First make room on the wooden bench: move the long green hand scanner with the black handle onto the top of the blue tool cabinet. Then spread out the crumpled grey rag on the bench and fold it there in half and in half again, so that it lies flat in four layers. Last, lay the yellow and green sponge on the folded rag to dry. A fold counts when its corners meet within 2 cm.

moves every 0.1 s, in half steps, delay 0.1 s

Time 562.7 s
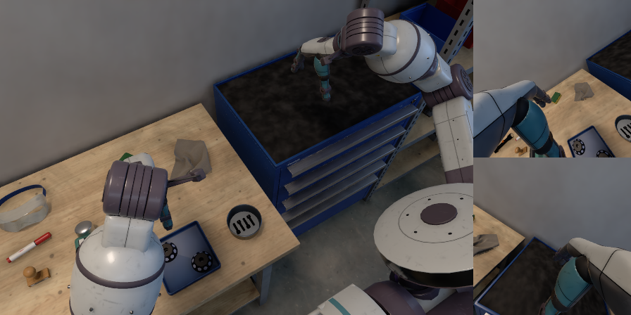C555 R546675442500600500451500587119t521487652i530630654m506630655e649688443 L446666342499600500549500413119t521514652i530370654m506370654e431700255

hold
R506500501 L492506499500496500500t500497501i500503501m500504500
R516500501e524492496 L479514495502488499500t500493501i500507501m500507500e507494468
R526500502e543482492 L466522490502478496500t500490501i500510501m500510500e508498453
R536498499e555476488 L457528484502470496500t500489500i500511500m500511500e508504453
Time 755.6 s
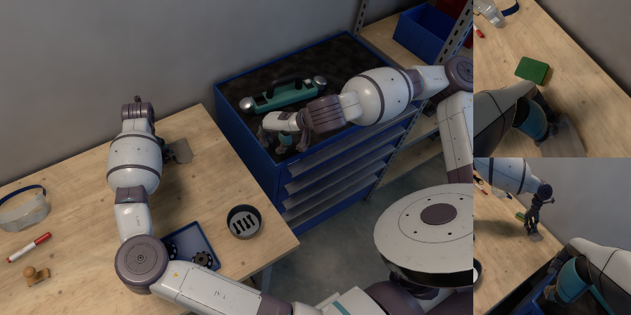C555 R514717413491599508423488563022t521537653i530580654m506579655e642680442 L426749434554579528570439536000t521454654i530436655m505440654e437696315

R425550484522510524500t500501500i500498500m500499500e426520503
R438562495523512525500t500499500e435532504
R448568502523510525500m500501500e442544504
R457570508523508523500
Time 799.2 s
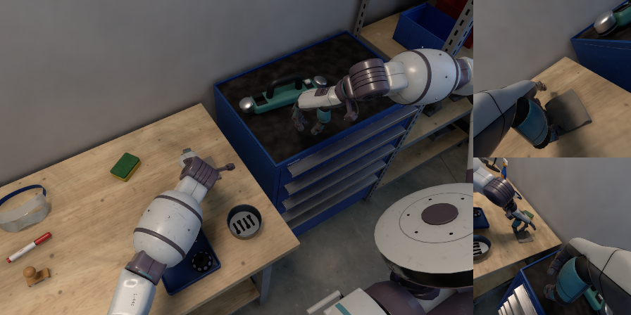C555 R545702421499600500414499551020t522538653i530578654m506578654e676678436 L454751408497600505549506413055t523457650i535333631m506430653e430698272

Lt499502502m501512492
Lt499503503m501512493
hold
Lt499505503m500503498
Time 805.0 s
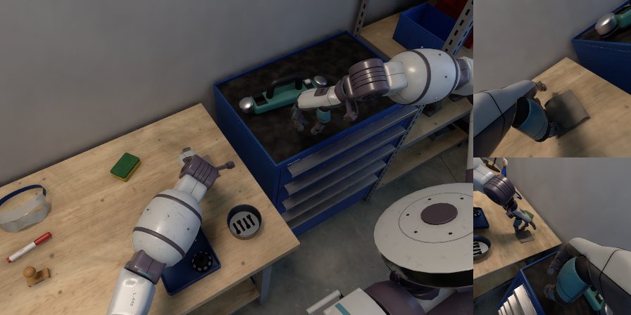C555 R545702421499600500414500551020t522538653i530578654m506578654e676678436 L454746407497600505552505415052t522460653i533354645m506421654e430696273

L491456477495482496500
L481464452495480496500i499516499
L476476434494480499500e503492452
L478484435496482498500
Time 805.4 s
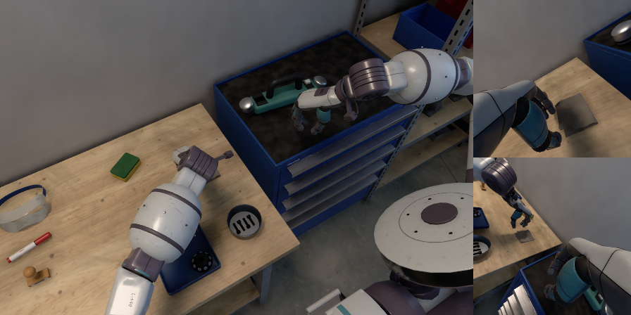C555 R545703421499600500414500551020t522538653i530578654m506578654e676678436 L451738400499600501563502422040t521472654i529411655m506412654e430694267

L485488452496486498500
L490494475
L497498495497498500500
L500502500
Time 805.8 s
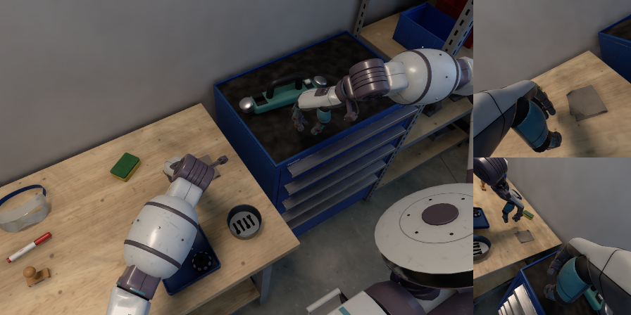C555 R545702421499600500414499551020t522538653i530578654m506578654e676678436 L448735391500600500569500427040t521472653i529412655m506412654e431694262

hold
Lt499509499i500509500m500490500
L500500500t496526499
Lt495522501
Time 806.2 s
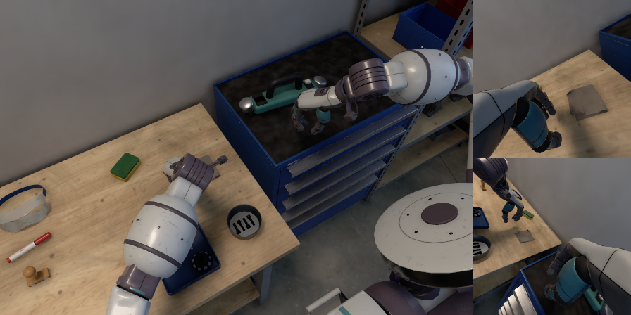C555 R545702421499600500414499551020t522538653i530578654m506578654e676678436 L448736391500600499569499428044t521476653i529416655m506407654e431694262

Lt496516501
Lt497512500
Lt498514498
Lt498515497
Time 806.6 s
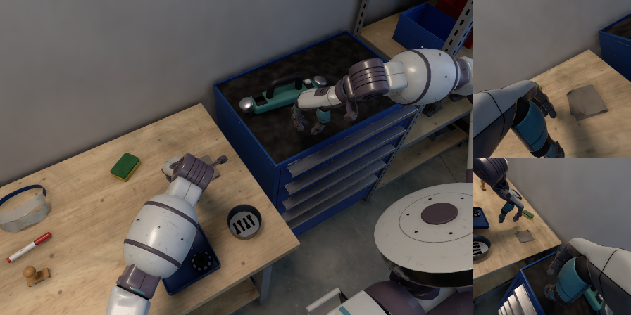C555 R545702421499600500414500551020t522538653i530578654m506578654e676678436 L448736391500600499569499427068t516500654i529421655m506402654e431694262

Lt498514496
Lt499510497
hold
hold
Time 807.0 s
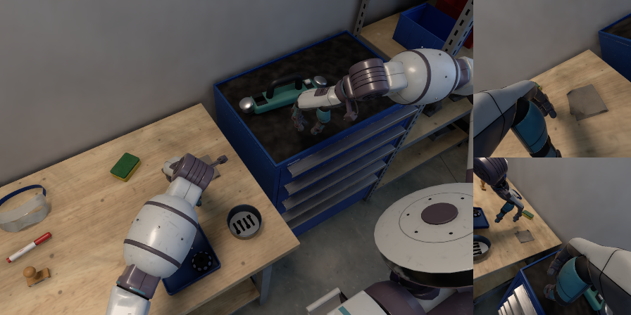C555 R545702421499600500414500551020t522538653i530578654m506578654e676678436 L448736391500600499569499427084t514516650i529421655m506402654e431694262

Lm500485501
hold
Lm500486500
hold
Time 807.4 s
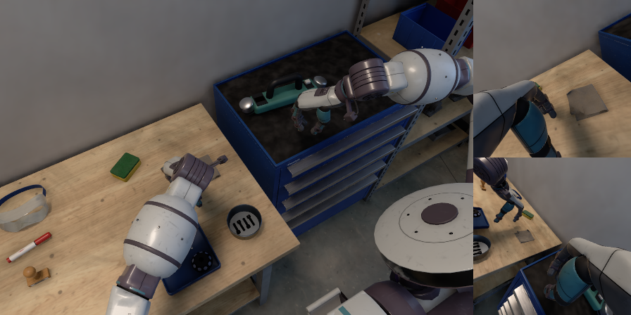C555 R545702421499600500414500551020t522538653i530578654m506578654e676678436 L448736391500600499569499427092t514517650i529421655m506389655e431694262

hold
hold
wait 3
L510508508500510500500
L522516514500518500500
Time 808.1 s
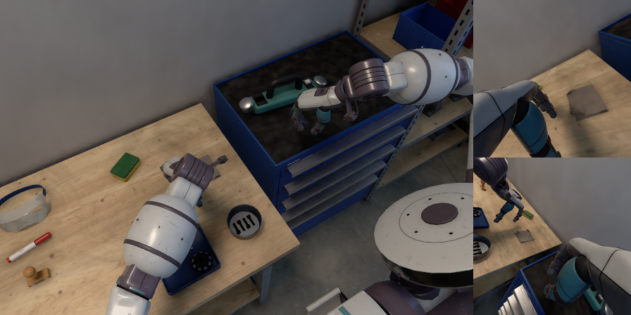C555 R545702421499600500414500551020t522538653i530578654m506578654e676678436 L448736391500600499568499427094t514518650i529421655m506385655e431694263

L531522520499526498500
L535526522499530498500
L530528518500524500500
L521526512502514499500
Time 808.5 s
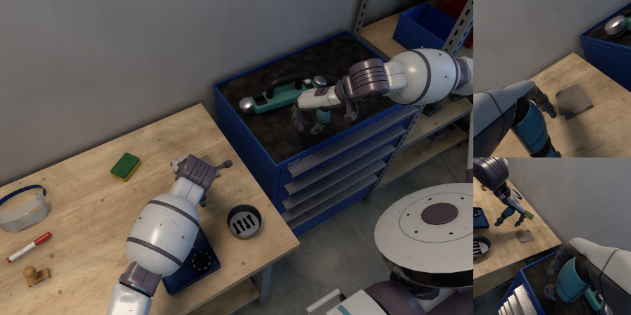C555 R545702421499600500414500551020t522538653i530578654m506578654e676678436 L455741395500600498553498415094t514518650i529421655m506385655e430696265

L514528510e500500507
L510528508
L506516505
hold
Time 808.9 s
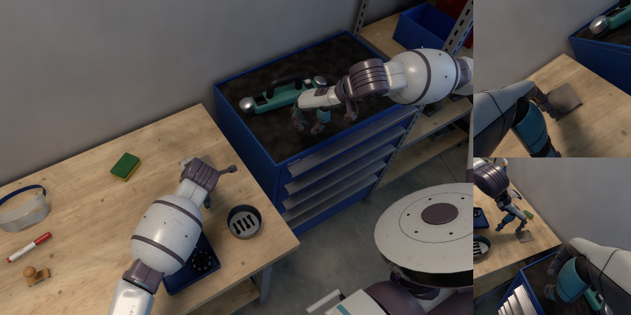C555 R545702421499600500414500551020t522538653i530578654m506578654e676678436 L458747398501600498549498413094t514518650i529421655m506385655e430696267

L498500501500500500500
hold
hold
L499504498498500504500
L499508498496500508500
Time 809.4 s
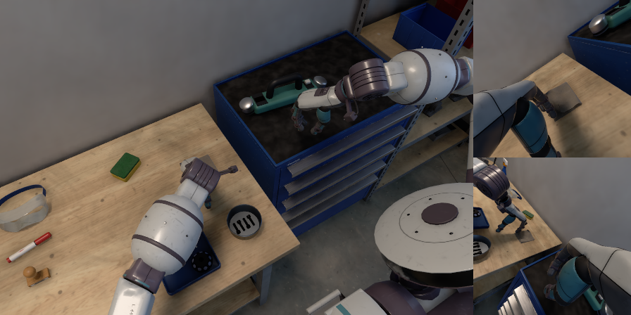C555 R545702421499600500414500551020t522538653i530578654m506578654e676678436 L458747398500600498549498413094t514518650i529421655m506385655e430696267

L500510500496500508500
L501510502496500508500
L500508500
L500506500
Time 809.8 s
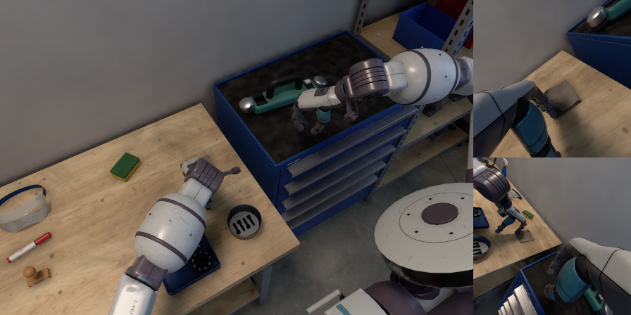C555 R545702421499600500414500551020t522538653i530578654m506578654e676678436 L457749398494600495549498413094t514518650i529421655m506385655e430696269

hold
L500504500
L500504500
L500506500
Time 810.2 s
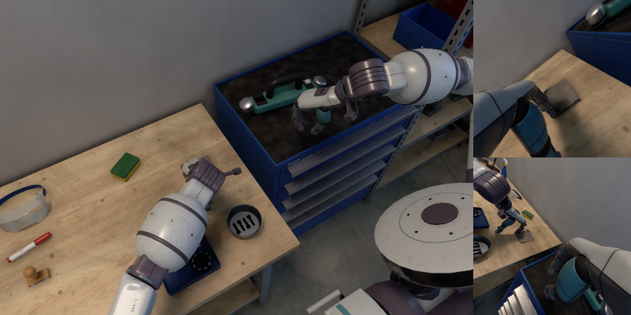C555 R545702421499600500414500551020t522538653i530578654m506578654e676678436 L457750397494600495550498413094t514518650i529421655m506385655e430697269

hold
L500504500
L500506500
Li501500500
Li501500501
hold
Li501499501
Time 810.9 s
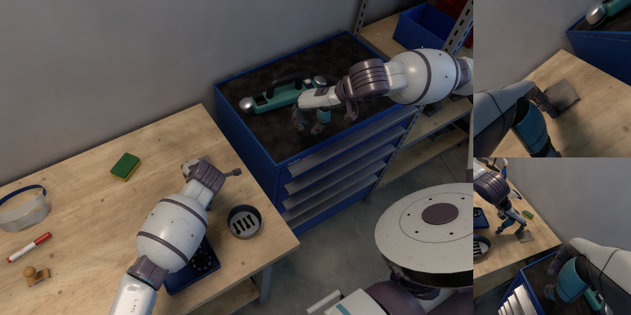C555 R545702421499600500414499551020t522538653i530578654m506578654e676678436 L457750398494600496550499413093t514518650i530422655m506385655e430697269

hold
Li501498500
L499506498501500494500i500497500
L499508498503500490500i499496500
L496508498505500489500
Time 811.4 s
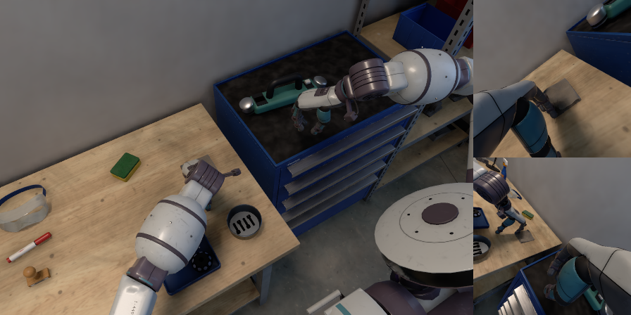C555 R545702421499600500414499551020t522538653i530578654m506578654e676678436 L457750397497600497550499413094t514518650i530421654m506385655e430698268

L496508498505500489500i498496500
Li500499500
Li500501500m499500500
hold
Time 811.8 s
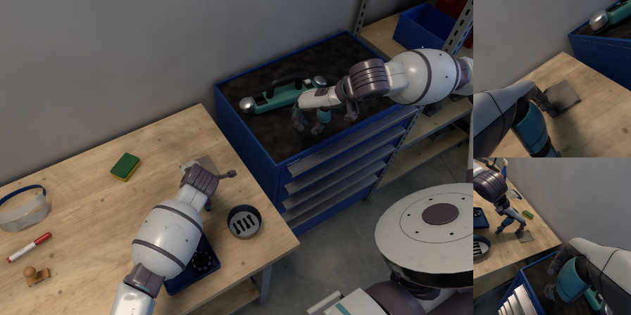C555 R545702421499600500414499551020t522538653i530578654m506578654e676678436 L457751397501600500549499413094t514518650i529420654m506386654e430699265

Lm499499501
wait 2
L497508500499506498500m499498501
L497508500499514498500
L497508500496514498500m500497501
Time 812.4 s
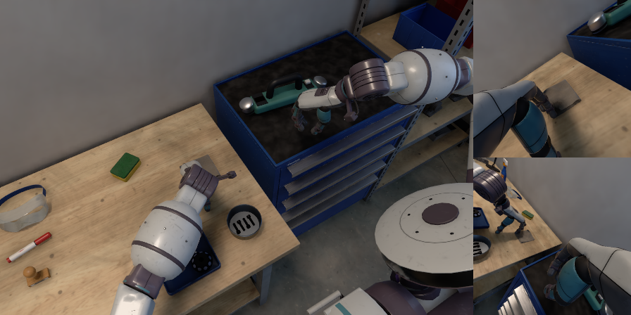C555 R545702421499600500414499551020t522538653i530578654m506578654e676678436 L457751397501600501545500411094t514518650i529420654m504386655e430699264

L496508501496512498500m502496501
L498508501498508497500m503496501
L500510500m504495501
Lm504495500
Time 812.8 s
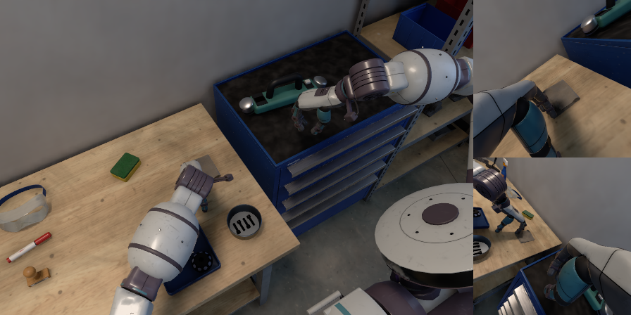C555 R545702421499600500414499551020t522538653i530578654m506578654e676678436 L456750397501600500540500408094t514518650i529420654m506385655e430700263

hold
L501510502m501496499
Lm499498500
Lm498506500
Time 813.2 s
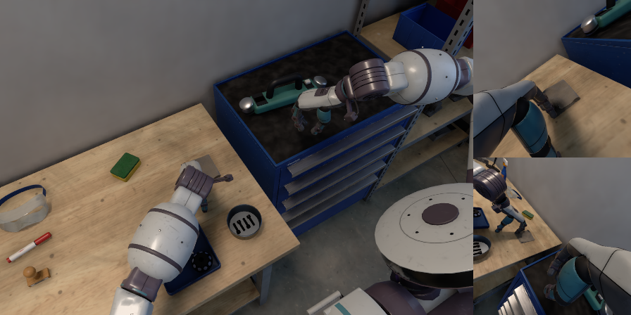C555 R545702421499600500414499551020t522538653i530578654m506578654e676678436 L456751397501600500540500409095t514518650i529421654m508383654e430700263

Lm497515500
hold
hold
Lm499506500
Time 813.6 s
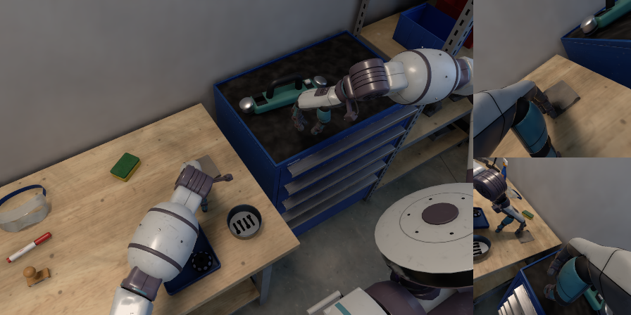C555 R545702421499600500414499551020t522538653i530578654m506578654e676678436 L457751397502600500540499408088t514518650i529421654m505396654e430700263

hold
hold
hold
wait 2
L499508498497510500500
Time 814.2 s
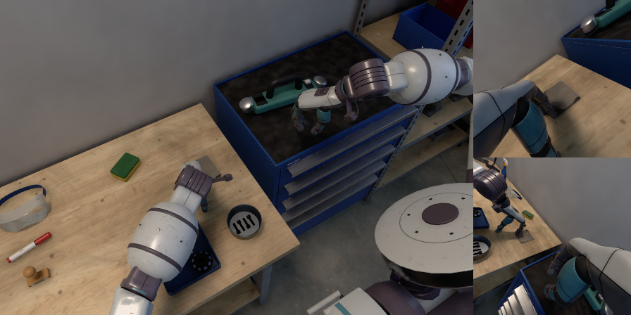C555 R545702421499600500414499551020t522538653i530578654m506578654e676678436 L457751397502600500540499408087t514518650i529421654m504398654e430700263

L497508500497520500500
L494508499497526500500e499500491
L493508500498530501500e500500493
L494508502500528500500e498502494
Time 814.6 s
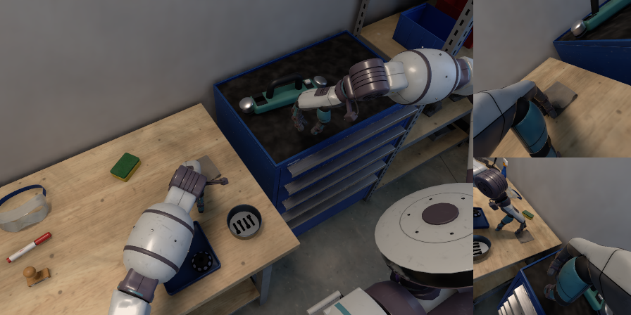C555 R545702421499600500414499551020t522538653i530578654m506578654e676678436 L456751397501600499523499403087t514518650i529421654m504400654e430700261

L496508501499520498500
L497508500499512498500
hold
hold
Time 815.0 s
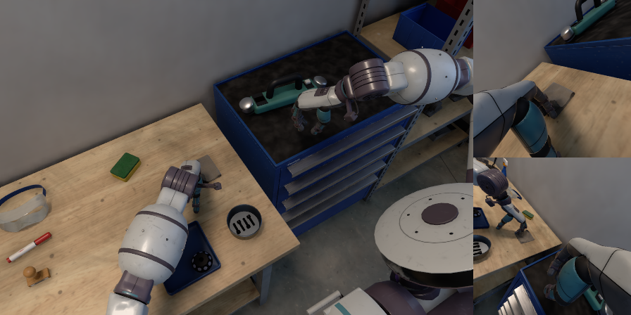C555 R545702421499600500414499551020t522538653i530578654m506578654e676678436 L455751398501600500513499401086t514518650i529421654m504400654e430700260

Lm501511500
Lm501510501
Lm501507501
hold
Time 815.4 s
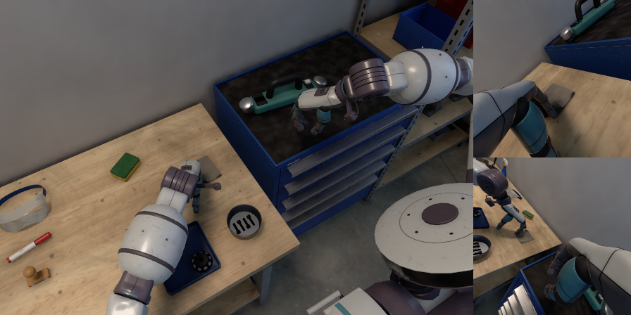C555 R545702421499600500414499551020t522538653i530578654m506578654e676678436 L455751398501600500513499401082t514518650i529422654m506409654e430700260

Lm501500500
Lm501500501
Lm502500501
Lm500500501
hold
L500508500497500500500m499499500
hold
Lm499498500
L499506498m500499500
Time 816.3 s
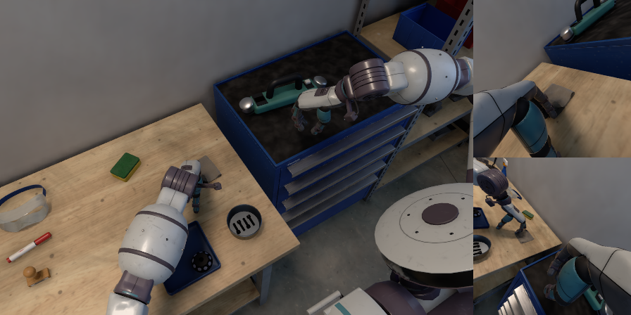C555 R545702421499600500414499551020t522538653i530578654m506578654e676678436 L455751398501600499513499401082t514518650i529421654m505408654e430700261

L499504498
L500500500
L500496500
L500490500
L499474498
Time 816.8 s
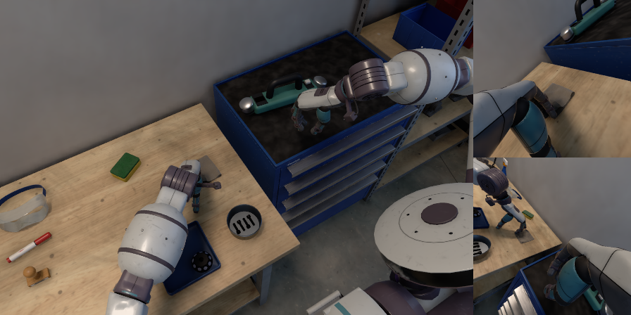C555 R545702421499600500414500551020t522538653i530578654m506578654e676678436 L455750398501600499513498401083t514518650i529421654m506408654e430700261

L495458496
L480456482
L465464464500500503500
L461474459
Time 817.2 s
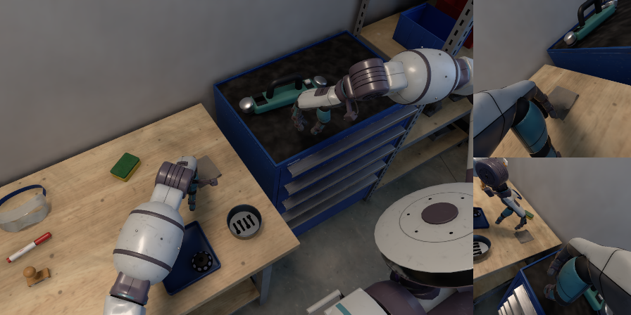C555 R545702421499600500414500551020t522538653i530578654m506578654e676678436 L451741394500600499513499401083t514518649i529421654m506408654e431699256

L467484464
L481492479500500500500
L494498495
hold
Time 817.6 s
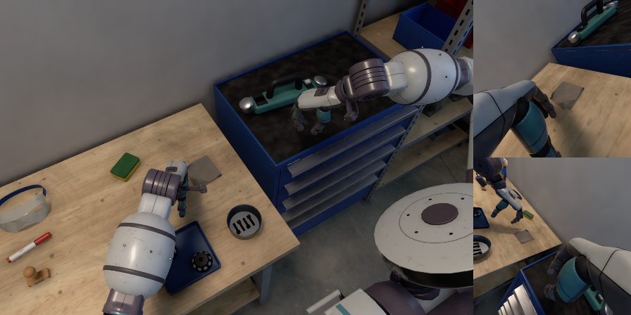C555 R545702421499600500414499551020t522538653i530578654m506578654e676678436 L446739389500600499513499401083t514518649i529421654m506408654e432700251

hold
Lm500490500
Lm500486500
Lm500486500
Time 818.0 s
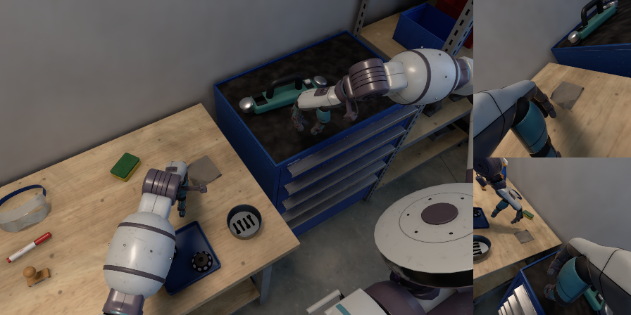C555 R545702421499600500414500551020t522538653i530578654m506578654e676678436 L446739389500600499513499401087t514518649i529421654m506400654e432700251

Lm500491500
hold
hold
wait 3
L510504508500490500500e500490507
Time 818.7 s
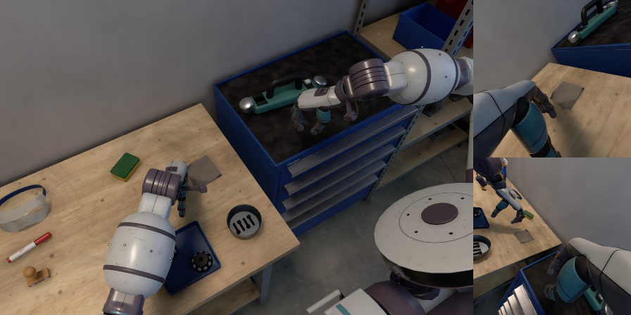C555 R545702421499600500414500551020t522538653i530578654m506578654e676678436 L447739389500600499513499401091t514518650i529421654m506391654e432700251

L523510515500482500500
L536512523500474500500
L540516526498470501500
L533518523498478501500
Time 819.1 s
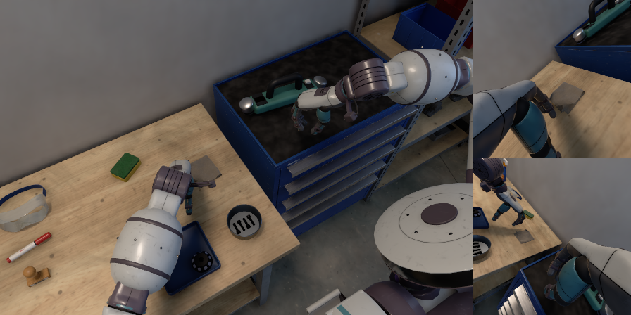C555 R545702421499600500414500551020t522538653i530578654m506578654e676678436 L452741392501600499528499404091t514518650i529421654m506391654e431698258

L526520516500486500500
L518524512
L514524510
L509516506
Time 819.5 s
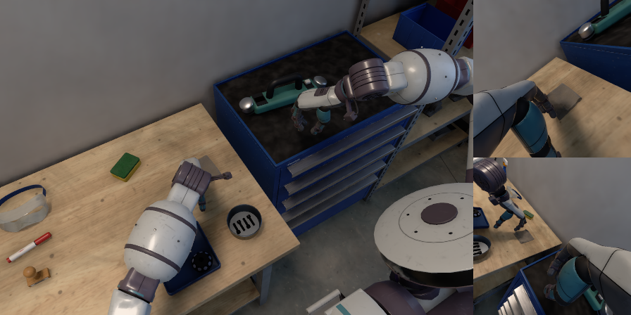C555 R545702421499600500414500551020t522538653i530578654m506578654e676678436 L457746396501600498537498407091t514518650i529421654m506391654e430698263

L504506502
hold
hold
L500504500
L503510500e501496502
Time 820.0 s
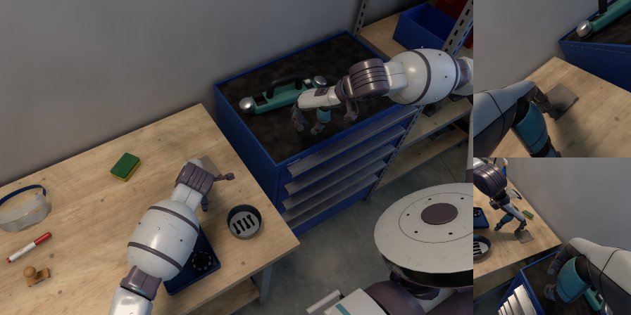C555 R545702421499600500414499551020t522538653i530578654m506578654e676678436 L458747396500600499537499407091t514518650i529421654m506391654e430698263

L504512499
L503510500
L502510499498500501500
L500508500
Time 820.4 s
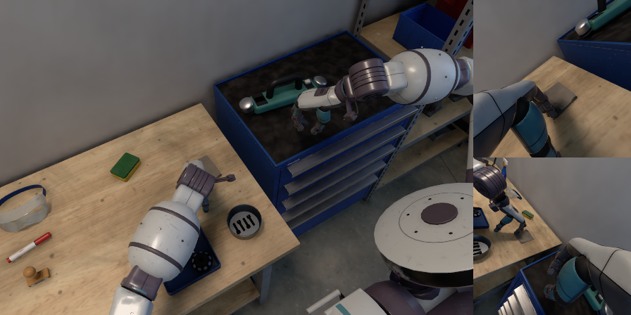C555 R545702421499600500414500551020t522538653i530578654m506578654e676678436 L459749396500600499537498407091t514518650i529421654m506391654e430698263

L500506500
L500506500
L499508498
L499510498
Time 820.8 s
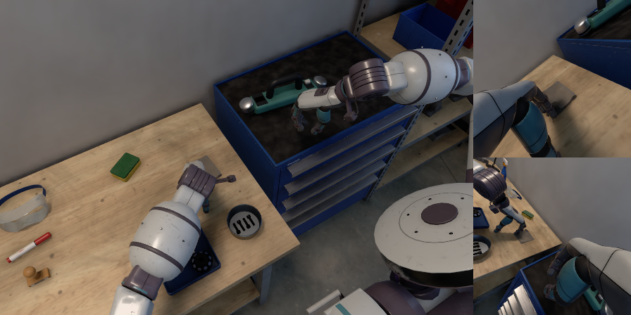C555 R545702421499600500414499551020t522538653i530578654m506578654e676678436 L459750396500600498537499407091t514518650i529421654m506391654e430699263

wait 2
L500508500
hold
Lm500500501
hold
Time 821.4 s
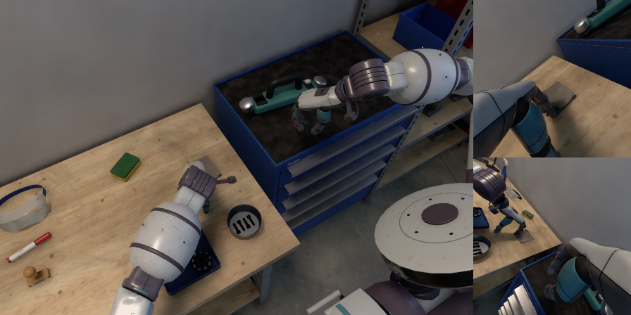C555 R545702421499600500414499551020t522538653i530578654m506578654e676678436 L459750396499600499537499407091t514518650i529421654m506391654e430699263

hold
L500510500498500504500
L502510499499500508500
L502510499
Li501500500
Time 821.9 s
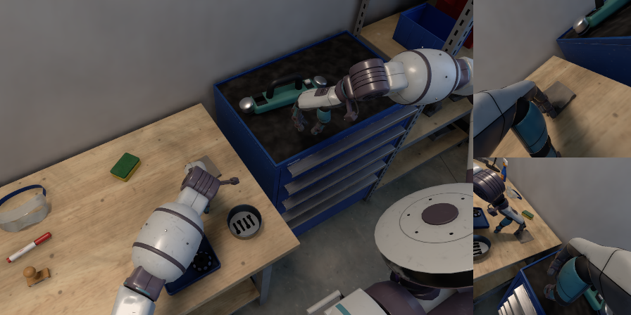C555 R545702421499600500414499551020t522538653i530578654m506578654e676678436 L459751396495600500537502407091t514518650i529421654m506391654e430699264

Li501501501
Li502501501
L500510500
Li501500501
Li500499501
Li499498500
Li498496500
Li498495499
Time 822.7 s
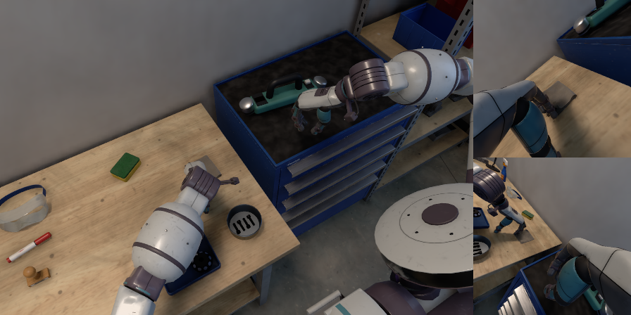C555 R545702421499600500414499551020t522538653i530578654m506578654e676678436 L459751396495600500537501407090t514518650i530422655m506391654e430699264

L499512498498500497500
L497510500497500492500i499495500
Li501497501
Li501501501
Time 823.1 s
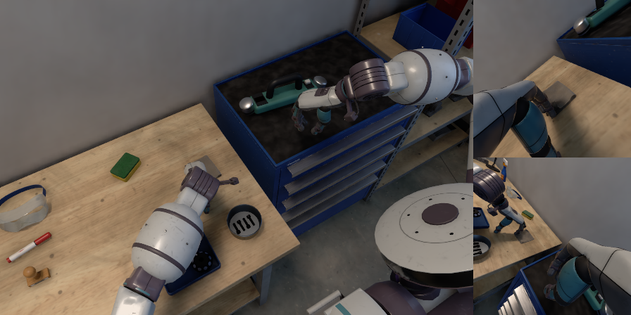C555 R545702421499600500414499551020t522538653i530578654m506578654e676678436 L459751396498600500537501407093t514518650i528418654m506391654e430699263

Li501503500
Li501504500
Li501505500
Li501502500m500509500
